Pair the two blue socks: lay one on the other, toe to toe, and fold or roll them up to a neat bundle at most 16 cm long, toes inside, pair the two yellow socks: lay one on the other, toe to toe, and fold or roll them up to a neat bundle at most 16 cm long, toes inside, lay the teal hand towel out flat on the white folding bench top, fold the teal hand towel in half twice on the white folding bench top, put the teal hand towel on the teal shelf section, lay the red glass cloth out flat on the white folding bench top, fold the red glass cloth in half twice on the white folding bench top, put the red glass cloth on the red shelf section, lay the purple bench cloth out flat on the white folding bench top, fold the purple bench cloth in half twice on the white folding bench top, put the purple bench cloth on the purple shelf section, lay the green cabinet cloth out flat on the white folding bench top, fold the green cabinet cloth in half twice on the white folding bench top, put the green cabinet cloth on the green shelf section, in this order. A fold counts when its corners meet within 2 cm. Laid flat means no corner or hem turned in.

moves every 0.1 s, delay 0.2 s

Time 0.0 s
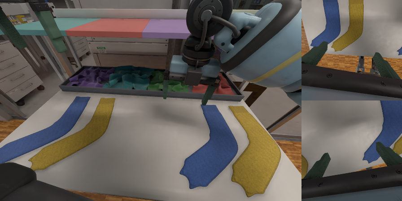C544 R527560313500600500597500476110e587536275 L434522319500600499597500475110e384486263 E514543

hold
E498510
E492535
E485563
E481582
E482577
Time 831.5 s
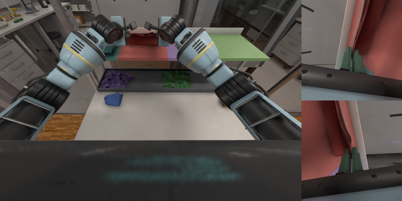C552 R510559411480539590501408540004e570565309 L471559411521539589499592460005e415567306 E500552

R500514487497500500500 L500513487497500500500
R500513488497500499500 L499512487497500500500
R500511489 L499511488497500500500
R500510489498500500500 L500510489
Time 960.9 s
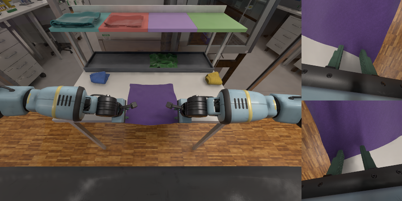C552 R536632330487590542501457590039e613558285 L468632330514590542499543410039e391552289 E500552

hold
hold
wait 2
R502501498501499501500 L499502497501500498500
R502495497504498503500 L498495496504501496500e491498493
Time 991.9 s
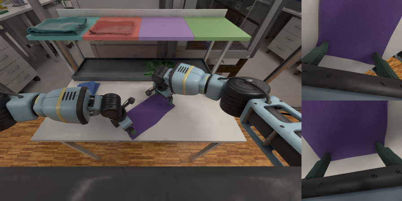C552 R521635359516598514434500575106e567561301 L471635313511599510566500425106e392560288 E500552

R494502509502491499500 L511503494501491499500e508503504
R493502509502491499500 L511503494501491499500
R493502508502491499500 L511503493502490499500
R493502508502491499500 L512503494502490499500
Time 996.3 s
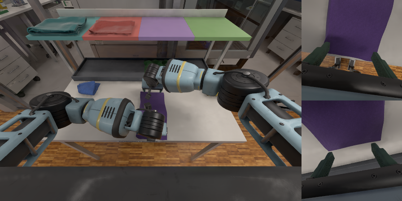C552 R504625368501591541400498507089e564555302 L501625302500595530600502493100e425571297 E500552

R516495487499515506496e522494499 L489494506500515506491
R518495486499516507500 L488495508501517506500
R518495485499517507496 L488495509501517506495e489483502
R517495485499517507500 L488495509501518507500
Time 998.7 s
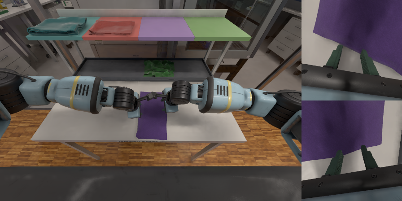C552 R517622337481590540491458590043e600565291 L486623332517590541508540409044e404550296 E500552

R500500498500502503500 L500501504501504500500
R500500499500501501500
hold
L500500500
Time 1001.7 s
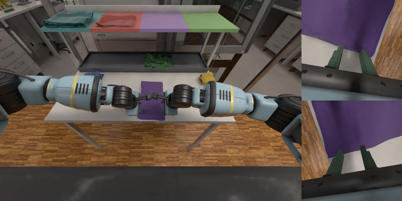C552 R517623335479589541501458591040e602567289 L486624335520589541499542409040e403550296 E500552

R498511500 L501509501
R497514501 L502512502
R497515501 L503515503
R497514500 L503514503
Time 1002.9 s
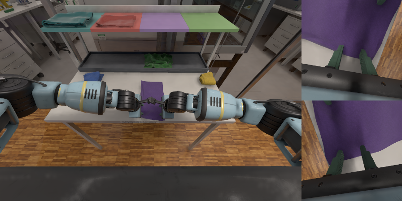C552 R515632336480589542501458591040e599572289 L488631337520589541498542409039e406555297 E500552

R500503499 L500504499
R500504497 L500504497
R500504493 L500504493
R501504490 L499504490
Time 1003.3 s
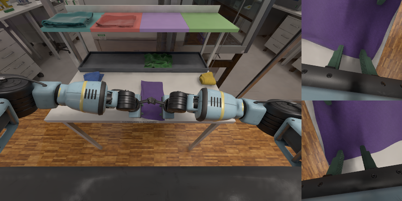C552 R515632335480589542501457591040e599572289 L488631337520589541498542409039e406555297 E500552

R501504489 L499505487
R501505489 L499505486499500500500
R502505490 L499506487
R502506490 L499506489
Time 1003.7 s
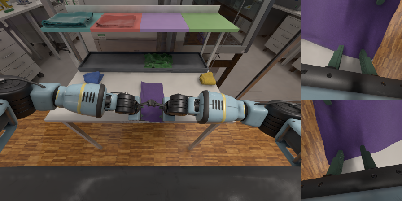C552 R515632332479588542501457590039e600573288 L488631333521589542498543410039e405555296 E500552

R501506492 L499506490
R501506494 L499507492
R501506496 Le501500500
hold
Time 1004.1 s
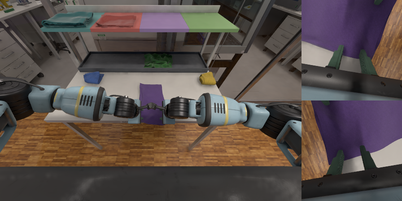C552 R515632329479588542501457590039e601574287 L488631329521589541499543409038e404556296 E500552

hold
hold
hold
R501500499501500499500 L498500498501500500500
R501493498504500499500 L497493498504500501500
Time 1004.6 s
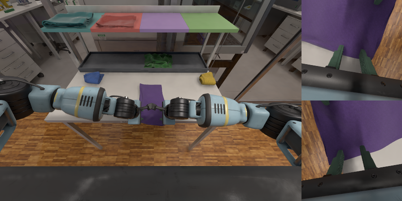C552 R515632328479588542501457590039e601574287 L488632329521589541498542409038e404556296 E500552

R500486498508500500500 L497487498508499500500
R500483496510500500500 L499484497510499500500
R500490492511500500500e503500498 L499490492511500500500
R501498489511500500500 L499497489512500501500
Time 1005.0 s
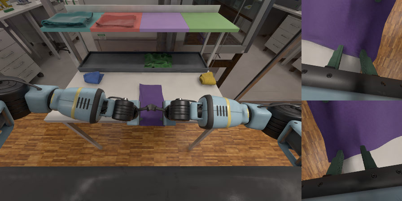C552 R515629327480586547501452588040e602573286 L487629328520586547499548412040e403555295 E500552

R501501484512500500500 L499501484513500500500
R500501480514500499500 L500501480514500500500
R499501478515500499500 L500502477514500500500e505518498
R499502479515500500500 L500502479514500500500e508519499
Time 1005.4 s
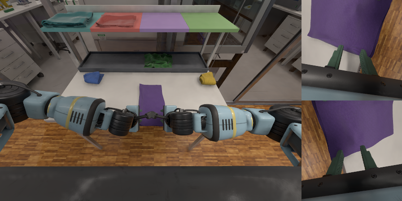C552 R516626323480577561501438578040e603575285 L487626323520577561499562422040e402559294 E500552

R500503483514500500500 L500502484514500500500e508519498
R500504488513500500504 L500504488513500500505e509519497
R500505493512500500500 L500505493513500500500
R500509496512500500500 L500509496512500500500
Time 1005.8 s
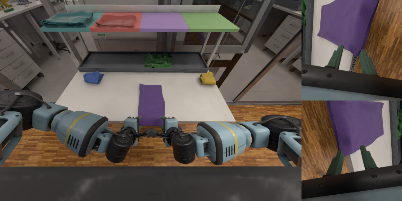C552 R515627314481562576500423563040e602583281 L487627314520563575499577436040e405567293 E500552

R500511498512500500500 L500512498511500500500
R500514498511500500500 L500514498511500500500
R500515498510500500500 L500515498510500500500e505522492
R500514498509500500500 L500514498509500500504e501524488
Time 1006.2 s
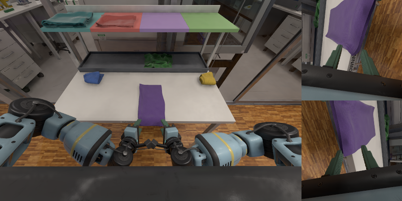C552 R515630312481547586500412548044e601589278 L487630312521548585499587451045e408575291 E500552

R500511498506500500505 L500511499507500500500e498520488
R499507499504500500500 L500507499504500500500e498514490
R500505500502500500497 L500504499502500500497
R500502500
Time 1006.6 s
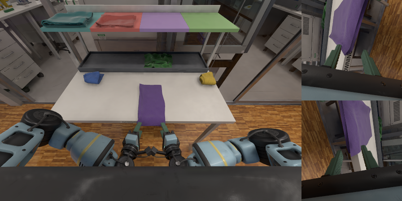C552 R515635311481536591500407536049e599594275 L487635311521536591499593463049e409584287 E500552

L500501500
hold
hold
L500500500
hold
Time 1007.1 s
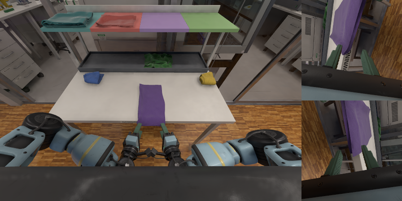C552 R515637311481534592500406535046e598595274 L487637311521534592499594465046e409586286 E500552

hold
hold
hold
L500500501
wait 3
R500500503 L500500503
R500500507 L500500506
R500500511e500494506 L500500511
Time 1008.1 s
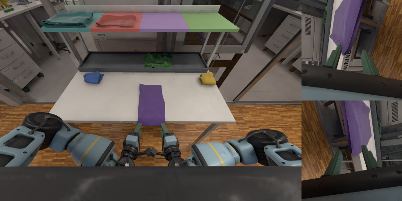C552 R515637311481534592500406535046e598595274 L487637311521534592499594465046e409586286 E500552

R500500514500499500504 L501501514500501500505
R499500516 L501501515
R500501516 L501500514
R500501512501500500497 L500499512500500499497
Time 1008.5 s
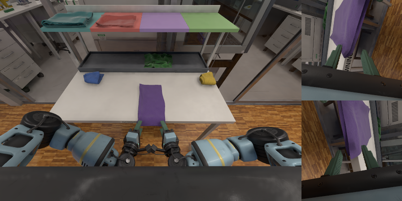C552 R515636315480534592500406535047e598593276 L487637316521534592499594465048e409584286 E500552

R500500508501500500491 L500499508500500499491
R500498503 L500499503
R500496500500500500494 L501498500500500500493
R500495499 L500496499
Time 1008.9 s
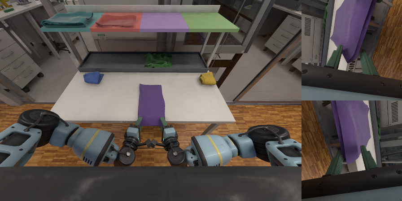C552 R515637321480533592500406534041e598592277 L487636321522534592500594465042e408583287 E500552

R500494499500500500493 L500494499500500500493
R500495499 L500495499e501496503
R500497499500500500492 L500496499500500500493
R500499499 L500498499
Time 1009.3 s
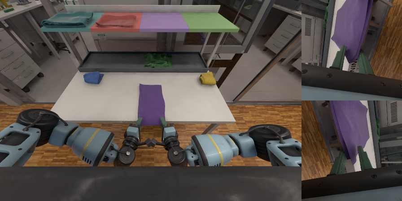C552 R515635321480533592500406534028e599591277 L487635321522534591500594465028e407582287 E500552

R500500498500500500493 L500500499500500500492
R500501498 L500502498
R500502498500500500494 L500502498500500500494
R500502499 L500502498
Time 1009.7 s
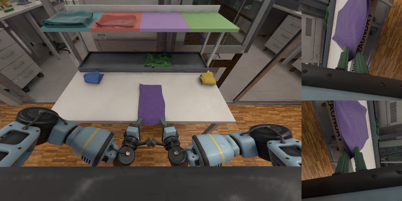C552 R515634320480533592500406534013e599591277 L487634320522534591500594465013e408581288 E500552

R500502499500500500497 L500502499500500500497
R500502499
R500503499500500500504 L500503499
L500503499500500500509
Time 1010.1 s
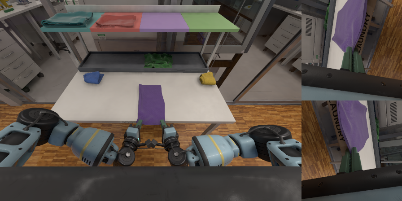C552 R515634320480533592500406534002e599591277 L487634320522534592500594466003e408582288 E500552

hold
hold
L500501500499500500490
hold
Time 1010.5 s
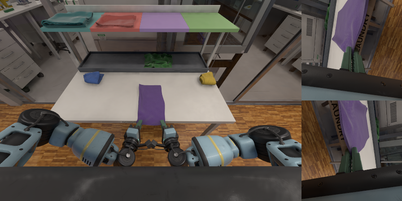C552 R515635319480533592500406533004e599592277 L487635319522533592500594466005e408582287 E500552

R500501500 L500501500
hold
hold
hold
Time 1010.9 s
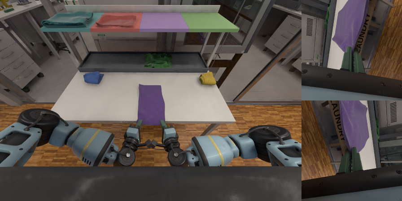C552 R515635319480533592500406533004e599592277 L487634320521533592500594466004e408582288 E500552

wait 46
R500498500498500500500e499496504 L500501499498500501500
R500496501 L500499500497500501500
R499491502497500500500 L500493501495500500500
R499487503495500500495 L499488502494500500500
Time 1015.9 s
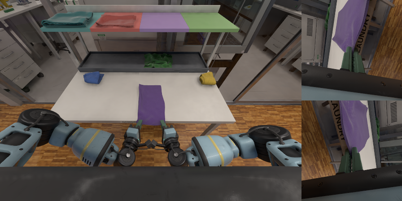C552 R515635319480534592500406534004e599591277 L487634319521533592499594466004e408582288 E500552

R500483503494500500500 L500484503493500500500
R500481504494500500500 L500481504493500500500e494481507
R500478505493500500500 L500478505493500500500e494478507
R500476506492501500500 L500477505492500500500e494478506
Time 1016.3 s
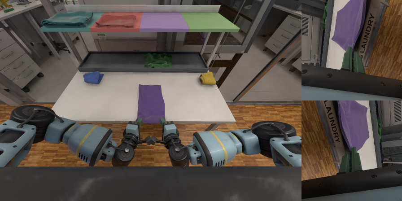C552 R515630320480539590500408540002e600587279 L487630320521540589499591459003e406578289 E500552

R500475505492500500500 L500475505492500500500
R500474505492500500500 L500475505492500501500
R500470505492500500500e503476511 L501471505492500501500
R500465506491500500500e502473512 L501466506491500500500
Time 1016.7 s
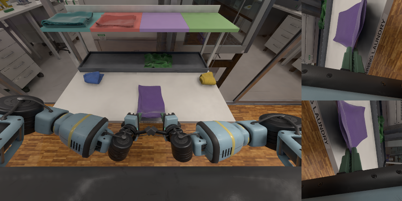C552 R515620322480549585500414550002e602581283 L487620322521550584499586449003e403569291 E500552

R500461507491500500500e501471512 L500461509491500500500
R499457508490500500500e500468512 L499456510490500500500
R499454509490500500500e499467511 L500454509490500500500
R499454508491500500500e499468510 L500455508491500500500
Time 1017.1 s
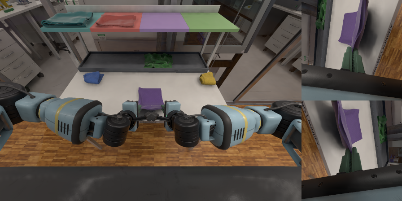C552 R515605325480559578500421561002e603570287 L487605325521560577498579438003e400557294 E500552

R500457506492500500500e498470508 L500457507492500500500
R501457506492500500500 L499457507492500500500
R501458505493500500500 L499457506493500500500
R500461505493500500500 L500460505494500500500
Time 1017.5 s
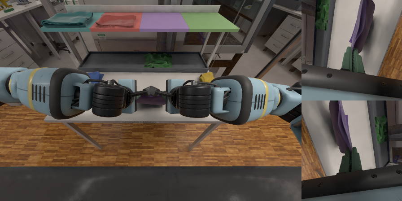C552 R515585328480569569500429571002e603556292 L487586329521570568498570429003e398541294 E500552

R500464504494500500500 L500463504494500500500e502475497
R499467502494500500500 L501467502494500500500
R500472499495500500500 L501472498495500500500
R500476496495500500500 L501476495495500500500
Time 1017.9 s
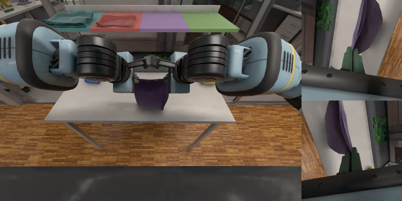C552 R515568330480576562500437578002e601546294 L487569331521576561498563422003e398530293 E500552

R500477493495500500500 L501478493495500500500
R500480490495500500500 L500481491495500501500
R500485489496501500500 L500485489495500500500
R500490488496501500500 L500490488495500500500
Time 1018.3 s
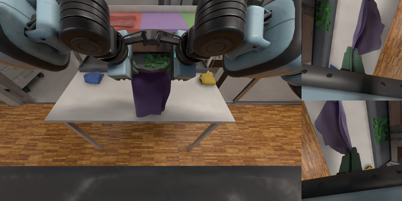C552 R515557329480580556500443582002e599539295 L487558329521581555498556417003e399524292 E500552

R500496486496500500500 L500496486496499500500
R500500483495500500500 L500500483496500500500
R500502481495500500500 L500502481495500500500
R500503480496500500500 L499503480495500500500e499495498
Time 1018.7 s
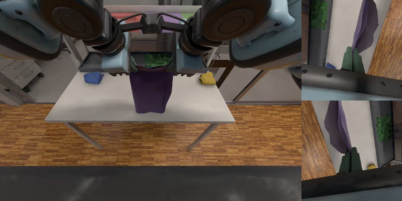C552 R515553324480584551501448585002e598536295 L487553324521584549498551414003e400521292 E500552

R500504484496500500500e502494499 L500503484496500500500
R500504488496500500500e503492498 L500504488497500500500
R500507493497500500500e504495498 L500508493497500500500
R500512497498500500500e505499498 L499513497
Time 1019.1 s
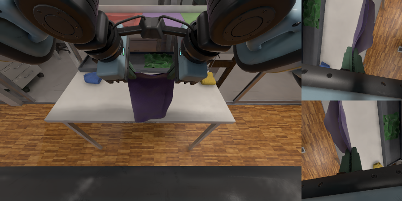C552 R515553316480587546501453588002e598534295 L487554316521587544498545411003e399519291 E500552

R500521499498500500500e505507499 L499521499498500501500
R500524499 L500523499498500500500
R500527499499500500500 L500526499
R500525499499500500500 L500525499499500500500
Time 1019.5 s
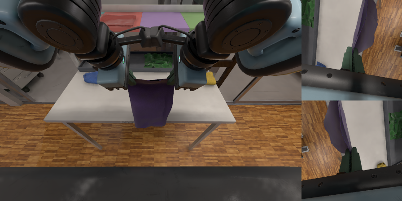C552 R515558313480588543501457590002e600533294 L487558314520589541498543410003e399522291 E500552

R500520499 L500520499
R501514500499500500500 L500514499
L500507500
R500502500
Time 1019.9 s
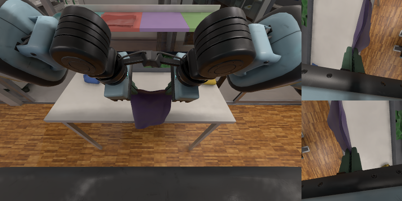C552 R515569313480589542501458591002e601539294 L487569313520589540498541409003e398527292 E500552

L500500500
hold
hold
hold
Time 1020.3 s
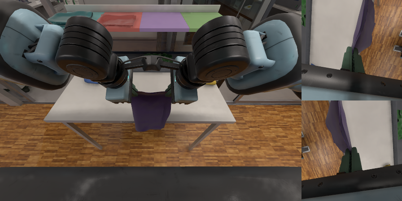C552 R515570313480589541501458591002e601540294 L487571313520589540498541409003e398528292 E500552

hold
hold
hold
hold
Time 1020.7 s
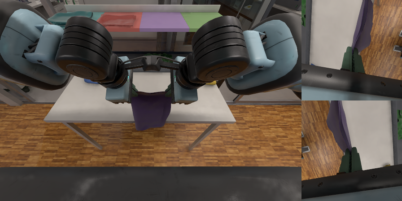C552 R515570313480589541501458591002e601540294 L487571313520589540498541409003e398529292 E500552

hold
hold
hold
hold
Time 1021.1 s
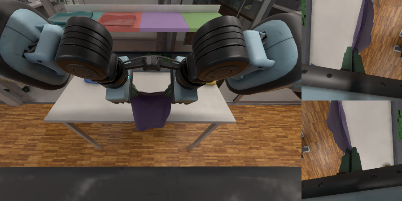C552 R515570313480589541501458591002e601540294 L487571313520589540498541409003e398529292 E500552

R500503504 L500502504
R500506509 L500505509e500500500
R501510516501500500500 L500509515501500500500
R501512521 L500512519
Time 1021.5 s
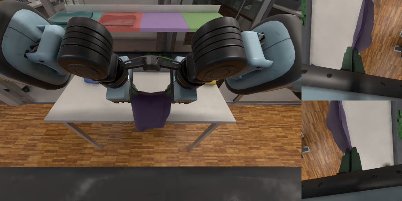C552 R515571314480589541501458591002e601541294 L487571314520589540498541409003e398529293 E500552

R501513523501500500500 L500513521502500500500
R500515524502500500500 L500514523
R500515525 L500514524502500500500
R501515525502500500500 L500515525
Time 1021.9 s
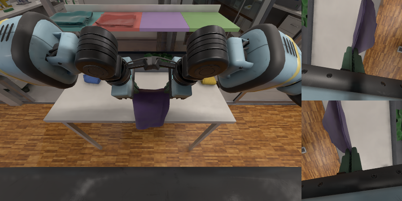C552 R515576323480588542501457590002e602544293 L487576323520589542498543410003e398531293 E500552

R501515527e500505499 L501515526502500499500
R501515528502500500500 L501516528502500499500
R500514529502500500500 L500516529502500500500
R500515529502500500500 L499517529502500500500
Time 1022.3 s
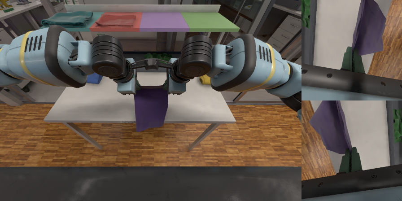C552 R516583335480587544501455589002e601548294 L488583334521588544498545411003e399536294 E500552

R500514528502500500500 L500513529503500500500
R500512525502500500500 L500512526
R500510524502500500500 L500510525502500500500e508503503
R500508525502500500500 L500509524
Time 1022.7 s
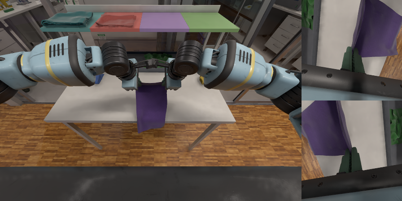C552 R516589347480586546501453588002e599551294 L488590347521586546498547412003e402541296 E500552

R500507525502500501500 L500507524502499500500
R500509524502500501500 L500509524502499500500
R500507524502500500500 L501507524
R500507523502500500500 L500506523502500500500
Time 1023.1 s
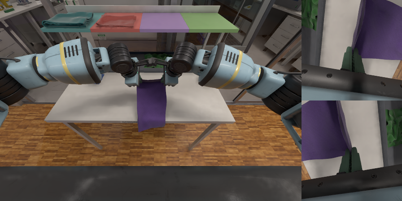C552 R516594358480585548501451587002e596554296 L488594358520585548499549413003e406543297 E500552

R500506522502500500500 L500505522
R501506520 L500505520
R500504517501500500500 L500505517501500500500
R500504514502500500500 L500504513502500500500
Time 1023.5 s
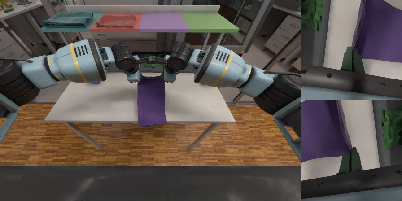C552 R516597368480584551501448586002e592556297 L488597367520584550498551414003e410546299 E500552

R500502510 L500503510
R500501506 L500501507
R500500503
hold
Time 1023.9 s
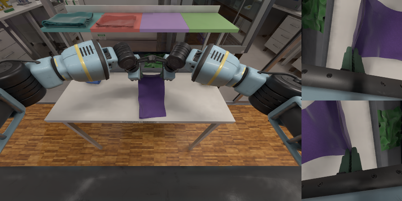C552 R516598373480583552500447585002e589557298 L488598373520583551499553415003e413548300 E500552

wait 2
L500500500
hold
R500500499 L500500498
R500501497 L500501496
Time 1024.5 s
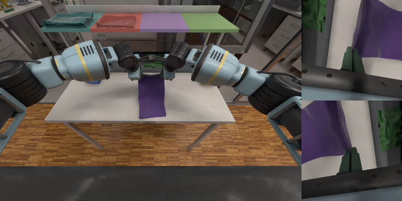C552 R516598373480583552501447585002e588557298 L488598373520583551499553415003e413548300 E500552

R500501494 L500501492
R500502491501500500500 L500501487501500500500e491497498
R500502488e509499498 L500501483e489497497
R501503487501501500500 L500502480501501499500e488500496
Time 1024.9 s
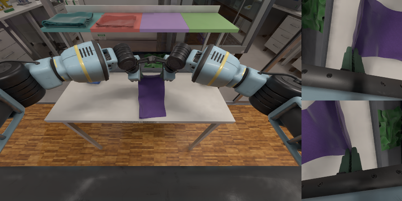C552 R516599372480583552501447585002e589557297 L488599371520583552499553415003e412548300 E500552

R501501487502501500500 L501502480502501499500
R501505485502500500500 L501505480
R501505486 L502505481501500500500
R501507487502500500500 L501505483502500500500
